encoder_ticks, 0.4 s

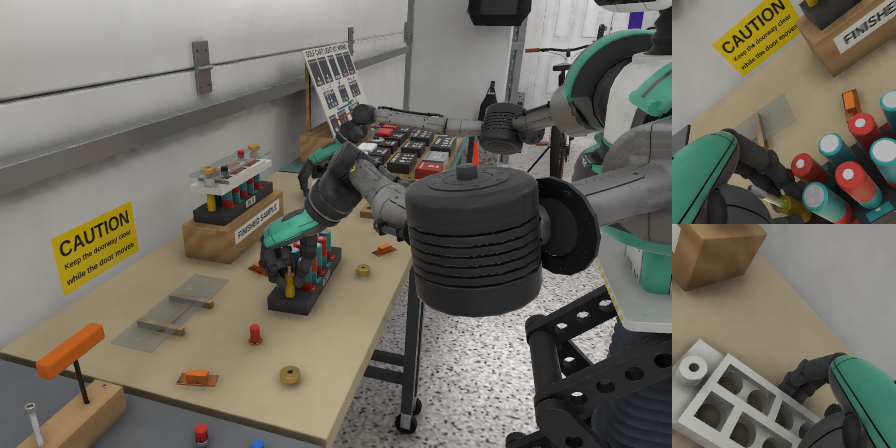R joints 55 47 -33 58 66 -59 -19, 641 -435 868, 0 0 -100, 98 21 0, 70, tips 15 4 125, 24 90 126, 6 89 125, -10 40 66, -21 40 59. L joints 88 44 -94 110 45 -70 76, 536 95 907, 2 -2 -100, -100 -1 -2, 8, tips 15 -36 125, 24 -60 126, 6 -58 126, -10 -43 56, -22 -42 51. Torso joints 257. Base. Camera 278 766 1298, 24 -89 -38, -96 -27 0
2677,2585,1669,2709,2803,1376,1835,70,15,4,125,24,90,126,6,89,125,-10,40,66,-21,40,59,3053,2544,983,3296,2554,1254,2917,8,15,-36,125,24,-60,126,6,-58,126,-10,-43,56,-22,-42,51,257,0,0,2048

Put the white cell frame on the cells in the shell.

2678,2584,1669,2708,2803,1377,1835,66,15,5,125,24,84,126,6,88,125,-10,40,66,-21,40,60,3113,2552,1006,3313,2625,1216,2891,23,15,-28,125,24,-67,125,6,-66,125,-10,-42,59,-21,-40,53,257,0,0,2048
